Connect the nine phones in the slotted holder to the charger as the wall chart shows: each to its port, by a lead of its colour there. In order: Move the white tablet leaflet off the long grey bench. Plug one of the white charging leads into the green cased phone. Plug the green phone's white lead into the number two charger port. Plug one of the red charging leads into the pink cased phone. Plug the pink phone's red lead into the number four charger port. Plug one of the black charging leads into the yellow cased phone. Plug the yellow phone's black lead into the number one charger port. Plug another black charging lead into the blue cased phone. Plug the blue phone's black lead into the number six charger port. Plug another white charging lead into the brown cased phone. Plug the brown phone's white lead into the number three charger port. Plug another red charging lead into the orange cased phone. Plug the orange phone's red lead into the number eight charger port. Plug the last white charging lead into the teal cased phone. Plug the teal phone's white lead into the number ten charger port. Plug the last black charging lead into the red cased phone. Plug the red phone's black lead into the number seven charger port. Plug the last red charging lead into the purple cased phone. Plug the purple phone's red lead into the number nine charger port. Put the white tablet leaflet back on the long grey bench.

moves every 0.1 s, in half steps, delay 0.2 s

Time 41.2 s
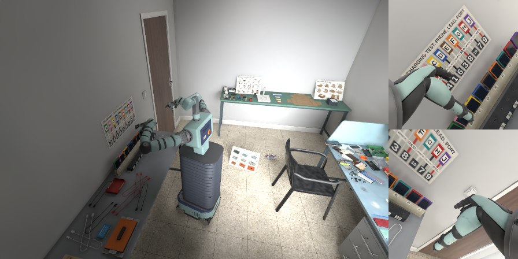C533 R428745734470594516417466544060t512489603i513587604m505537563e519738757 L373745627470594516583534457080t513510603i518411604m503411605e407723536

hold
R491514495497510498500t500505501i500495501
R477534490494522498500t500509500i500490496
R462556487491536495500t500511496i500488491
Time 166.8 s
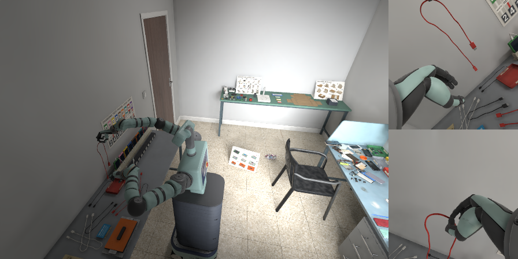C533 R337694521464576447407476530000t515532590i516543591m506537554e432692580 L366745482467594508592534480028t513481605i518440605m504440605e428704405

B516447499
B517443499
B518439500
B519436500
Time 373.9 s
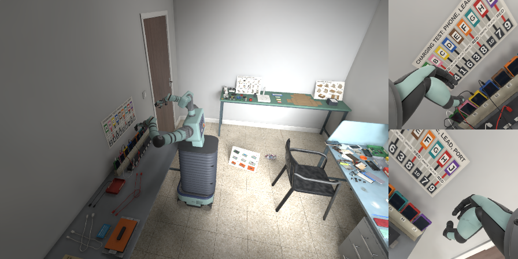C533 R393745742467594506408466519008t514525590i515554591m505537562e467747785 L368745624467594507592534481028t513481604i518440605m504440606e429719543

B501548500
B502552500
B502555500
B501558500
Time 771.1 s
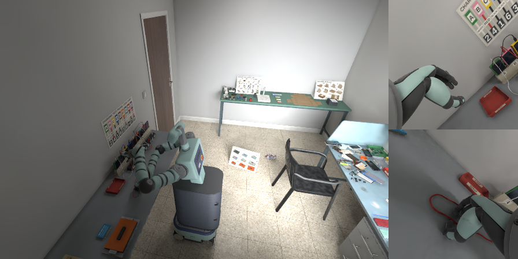C533 R378837527499599485400500507007t515525591i515554592m506536562e418784605 L365746528467594507592534479028t512481604i518440606m503440605e426728451

Rt500504500i501495500
Rt500502500i500495500
Rt500502500i500495500
Rt500503500i500495500
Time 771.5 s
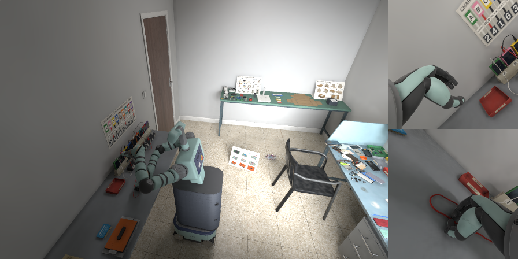C533 R378837527499599485400500507000t514530591i515548592m506536562e418784605 L365746528467594507592534479028t512481604i518440606m503440605e426728451

R503498502t500503500i500496500
R503502502t500504500
R502506501t500504500i501495499
R502508501t500504500i501495498
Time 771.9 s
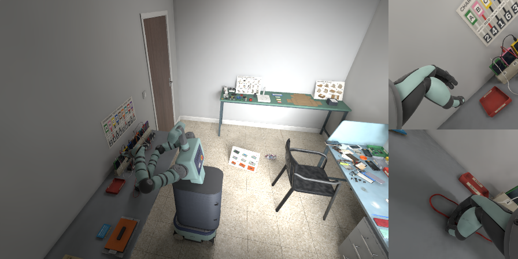C533 R378837527499599485400500507000t515532591i516544592m506536562e418784606 L365746528467594507592534479028t512481604i518440606m503440605e426728451

Rt500500499i500499499
Rt500502499i500497498
Rt501504498i501495497m500500497
hold
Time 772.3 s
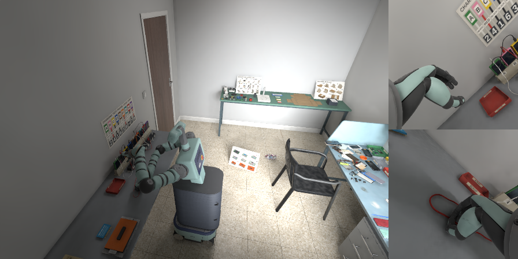C533 R378837527499599485400500507000t515532590i516543591m506536562e418784605 L365746528467594507592534479028t512481604i518440606m503440605e426728451

hold
Rt500504499m500500497
hold
hold
R502492501m500500497
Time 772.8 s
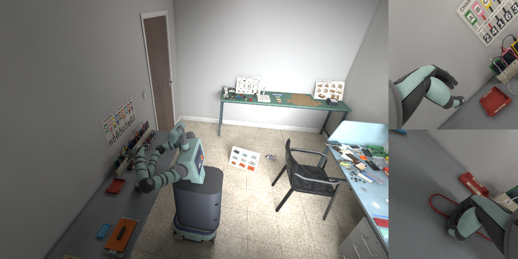C533 R378837527499599485400500507000t515532590i516543591m506537558e418784605 L365746528467594507592534479028t512481604i518440606m503440605e426728451

R500486500501502498500e497482495
R500480503500502500500e492470497
R502470507t500503499i500497499e491470505
R500450513498502503500m500500501e490470515
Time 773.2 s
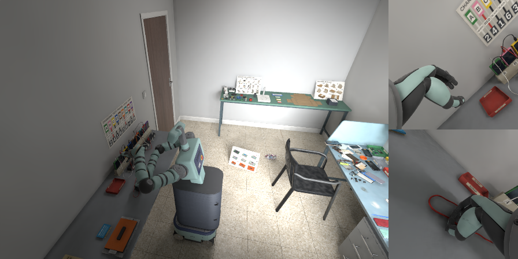C533 R378835527499599485400500507000t515532590i516543592m506537555e417781605 L365746528467594507592534479028t512481604i518440606m503440605e426728451

R497434520495502503500e490468525
R492426529495502503500m500500502e490464535
R490422535495502503500e489464543
R488422541491504505500i501497498e490466551
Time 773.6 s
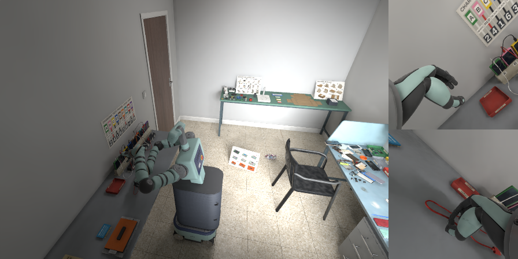C533 R377824531497598482400498509000t515532591i516543592m506537556e416775609 L365746528467594507592534479028t512481604i518440606m503440605e426728451

R487426548488506508500i501496497e494484559
R487428551487504510500t501504498m500501499e499492563
R485432554485504509500
R484434556485506509500m500500498
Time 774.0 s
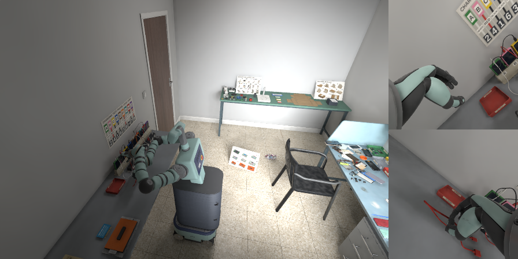C533 R373806541490596474401493512000t515532591i516543592m506537556e414768624 L365746528467594507592534479028t512481604i518440606m503440605e426728451

R484436559487506510500
R483436560488506508500m500500499
R483438560488504508500
R481440562488504508500
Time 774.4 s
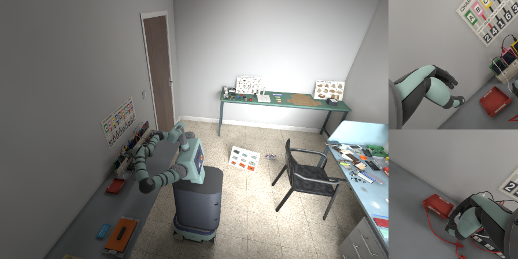C533 R369792554482592464402487518000t515532591i516543592m506537555e416764638 L365746528467594507592534479028t512481604i518440606m503440605e427728451

R482442565489504507500t500504498
R482444565489504507500t500503498i500497498m500500501
R481446566489504507500
R481446566489504507500m500500502
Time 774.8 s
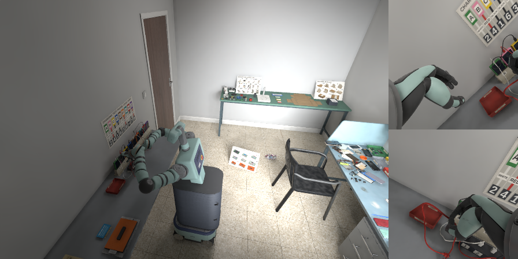C533 R364779567475587457404483522000t515532591i516543592m506537555e420761651 L365746528467594507592534479028t512481604i518440606m503440605e427728451

R482446565489506507500
R485442557491504508500t500503499
R489436543492502507500
R494432523
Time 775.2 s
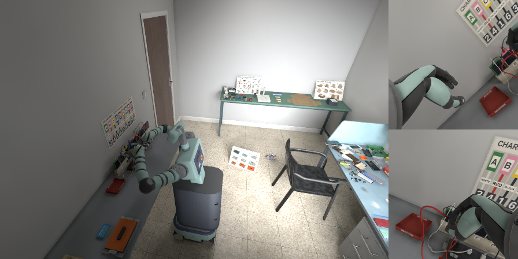C533 R360769580470582452405480526000t515532591i516543592m506537556e424760659 L365746528467594507592534479028t512481604i518440606m503440605e427728451

R500428510
R502422501
R503418500
R503414500
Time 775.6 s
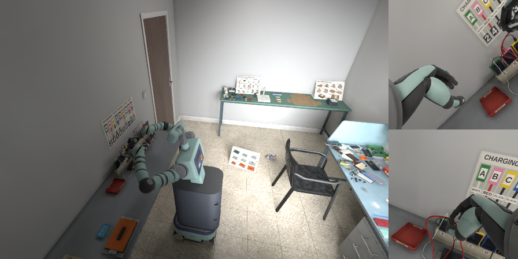C533 R358752584468581450406479527000t515532591i516543592m506537556e426751661 L365746528467594507592534479028t512481604i518440606m503440605e427728451

R503410500
R504410501
R504410501
R502412501
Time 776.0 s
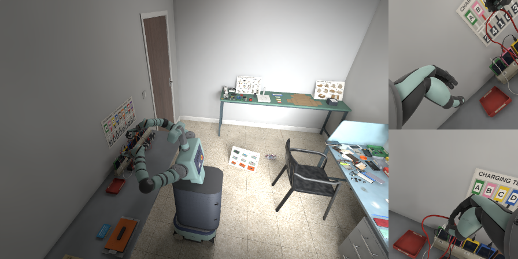C533 R358733584468581450406479527000t515532591i516543592m506537556e426740657 L365746528467594507592534479028t512481604i518440606m503440605e427728451

R502416501
R504432501
R504450501
R503472502
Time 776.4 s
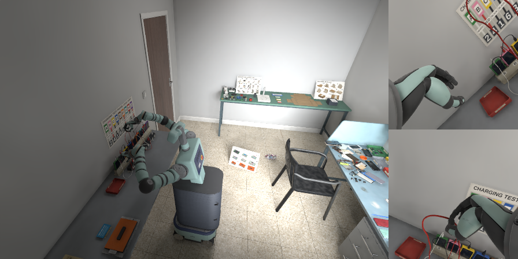C533 R358716584468581450406480527000t515532591i516543592m506537556e427730650 L365746528467594507592534479028t512481604i518440606m503440605e427728451

hold
hold
hold
hold
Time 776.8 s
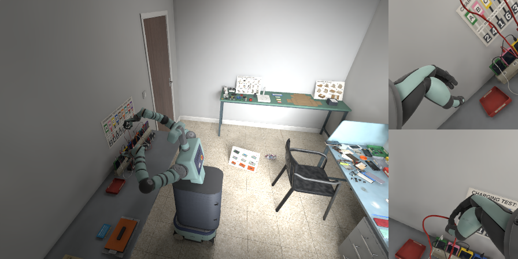C533 R358712584468581450406479527000t515532591i516543592m506537556e428728649 L365746528467594507592534479028t512481604i518440606m503440605e427728451

hold
hold
R505498504
hold
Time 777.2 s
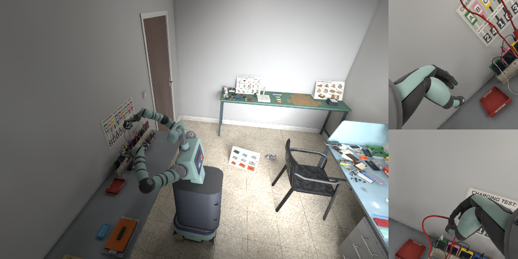C533 R358712584468581450406479527000t515532591i516543592m506537556e428728649 L365746528467594507592534479028t512481604i518440606m503440605e427728451

hold
hold
hold
hold
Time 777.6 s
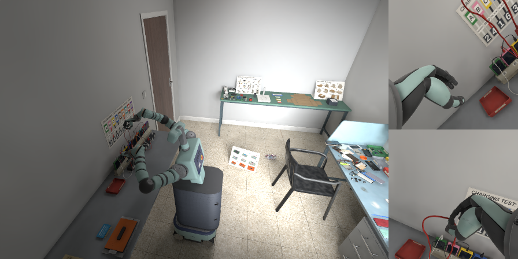C533 R358713584468581450406479527000t515532591i516543592m506537556e428728649 L365746528467594507592534479028t512481604i518440606m503440605e427728451

hold
hold
hold
hold
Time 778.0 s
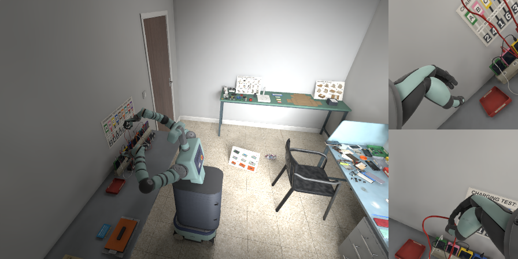C533 R358713584468581450406479527000t515532591i516543592m506537556e428728649 L365746528467594507592534479028t512481604i518440606m503440605e427728451

hold
hold
hold
hold
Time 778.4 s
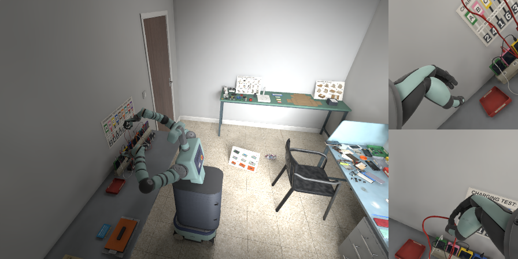C533 R358713584468581450406479527000t515532591i516543592m506537556e428728649 L365746528467594507592534479028t512481604i518440606m503440605e427728451

hold
hold
hold
R503476500
